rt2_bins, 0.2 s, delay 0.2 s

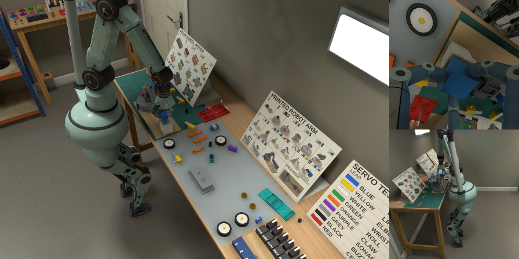R 200 -262 955, 1 4 -100, 1 100 4, 36, tips 0 -19 131, 26 13 133, -26 14 133. Base. Camera -229 -1352 2008, 34 63 -70, 88 -48 -1

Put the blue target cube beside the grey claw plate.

0 128 128 125 127 128 128 218 128 128 128 128 128 128 128 128 128 128 128 128
